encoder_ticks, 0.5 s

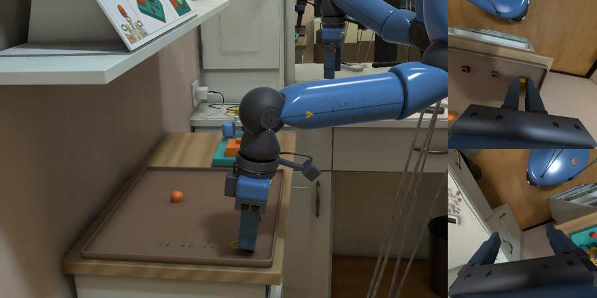R joints 35 -6 118 0 -112 -35, 334 -391 157, 0 0 -100, 0 100 0, 94. L joints 33 -13 101 3 -81 -21, 340 369 32, 13 3 -99, -21 98 0, 17. Torso joints 845. Base. Camera 81 1111 481, 35 -87 -34, -93 -35 -5
2442,1982,3390,2048,772,1654,94,2419,1904,3202,2080,1122,1810,17,845,0,0,2048

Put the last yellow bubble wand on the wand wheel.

2443,1982,3390,2048,772,1654,94,2414,1897,3229,2079,1102,1815,0,845,0,0,2048
